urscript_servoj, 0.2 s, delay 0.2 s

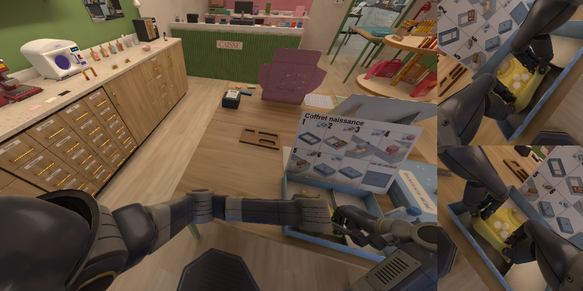R joints 70 12 -26 114 38 -111 -44, 336 -340 52, -16 8 -98, 93 35 -12, 0, tips 18 36 125, 22 53 126, 2 49 126, -13 47 122, -28 49 110. L joints -32 44 -51 81 11 -89 62, 336 -234 51, -15 -7 -99, -92 38 12, 2, tips 9 -34 124, 21 -49 125, 4 -53 128, -13 -47 122, -28 -49 110. Torso joints 579. Base. Head 14 48. Camera 109 18 620, 65 17 -74, 25 -97 0
servoj([1.2281, 0.2058, -0.4547, 1.9897, 0.6632, -1.9407, -0.7658]) # right
rq_move(255) # right
set_thumb([0.018, 0.036, 0.125]) # right
set_index([0.022, 0.053, 0.126]) # right
set_middle([0.002, 0.049, 0.126]) # right
set_ring([-0.013, 0.047, 0.122]) # right
set_little([-0.028, 0.049, 0.110]) # right
servoj([-0.5577, 0.7722, -0.8882, 1.4102, 0.1858, -1.5463, 1.0835]) # left
rq_move(249) # left
set_thumb([0.009, -0.034, 0.124]) # left
set_index([0.021, -0.049, 0.125]) # left
set_middle([0.004, -0.053, 0.128]) # left
set_ring([-0.013, -0.047, 0.122]) # left
set_little([-0.028, -0.049, 0.110]) # left
set_torso([0.579])
set_base([0.000, 0.000, 0.0000])
set_head([0.2507, 0.8304])

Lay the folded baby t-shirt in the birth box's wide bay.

servoj([1.2266, 0.2096, -0.4606, 1.9869, 0.6470, -1.9504, -0.7740]) # right
set_thumb([0.020, 0.075, 0.106]) # right
set_index([0.018, 0.027, 0.114]) # right
set_middle([0.005, 0.039, 0.120]) # right
set_little([-0.028, 0.049, 0.109]) # right
servoj([-0.5555, 0.7723, -0.8803, 1.4041, 0.2073, -1.5465, 1.0679]) # left
rq_move(255) # left
set_thumb([0.020, -0.071, 0.106]) # left
set_index([0.018, -0.028, 0.115]) # left
set_middle([0.005, -0.036, 0.119]) # left
set_base([0.000, 0.000, -0.0001])
